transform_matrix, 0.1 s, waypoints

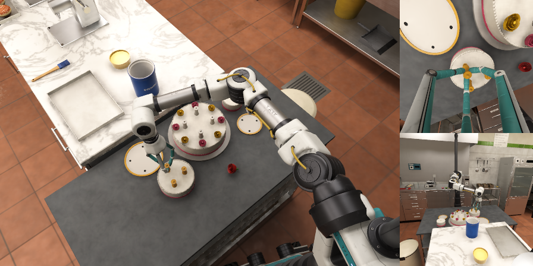R 416 -536 104, -12 15 -98, -82 54 18, 11, tips 0 -10 198, 10 7 199, -11 7 199. Base. Camera 398 23 1258, -12 -50 -86, -96 28 -3
matrix: -0.554 -0.824 -0.119 0.416 -0.831 0.537 0.145 -0.536 -0.055 0.180 -0.982 0.104; gripper: 0.011; thumb: 0.000 -0.010 0.198; index: 0.010 0.007 0.199; middle: -0.011 0.007 0.199
base: 0.000 0.000 0.000

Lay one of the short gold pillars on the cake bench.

matrix: -0.551 -0.834 -0.023 0.415 -0.834 0.551 0.024 -0.534 -0.007 0.032 -0.999 0.134; gripper: 0.000; thumb: 0.000 0.004 0.193; index: -0.009 -0.005 0.190; middle: 0.009 -0.005 0.190
base: 0.000 0.000 0.001
